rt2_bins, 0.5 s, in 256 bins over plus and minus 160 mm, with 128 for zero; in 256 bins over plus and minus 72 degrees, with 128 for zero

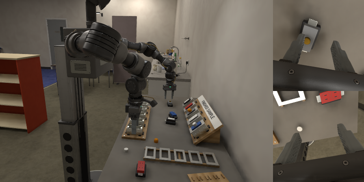R 387 -364 207, 0 0 -100, 2 -100 0, 70. L 564 479 87, 0 0 -100, -97 -24 0, 51. Base. Camera 500 -1132 619, -14 95 -29, 99 15 2

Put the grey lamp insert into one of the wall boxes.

0 128 128 128 128 128 128 92 139 145 114 128 128 119 136 128 128 128
